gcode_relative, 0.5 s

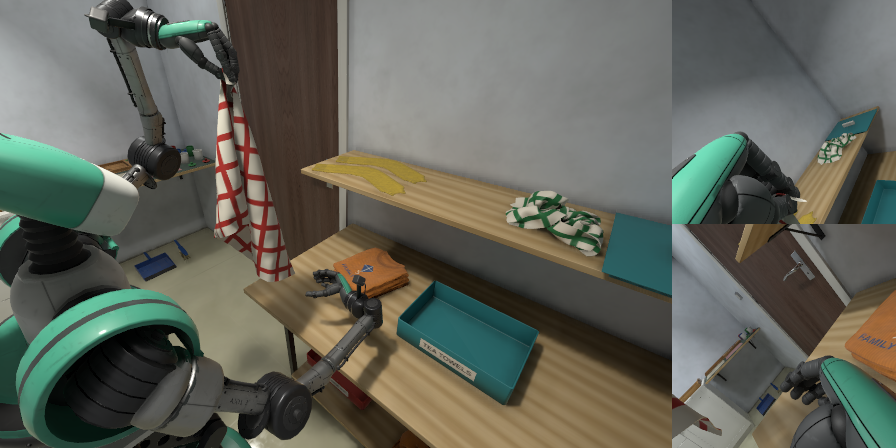R 525 -48 142, -51 84 -18, 85 52 1, 72, tips 15 4 125, 21 90 125, 4 90 125, -12 91 122, -27 92 108. L 397 13 735, 40 -41 -82, -58 58 -57, 0, tips 13 -41 125, 22 -48 125, 2 -47 125, -13 -47 122, -28 -48 109. Base. Camera 45 -592 786, 63 59 -51, 67 -74 -1

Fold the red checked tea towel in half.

T1 G91 G1 X-11.0 Y17.7 Z9.1 A1.0 B0.9 C0.0 S62.5
T1 M100 (thumb) -0.1 4.3 0.0
T1 M100 (index) 0.0 -5.2 0.8
T1 M100 (middle) 0.0 -5.8 0.0
T1 M100 (ring) 0.0 -4.8 0.0
T1 M100 (little) -0.1 -5.1 0.8
T2 G91 G1 X0.0 Y0.0 Z0.0 A0.0 B0.0 C0.0 S0.6
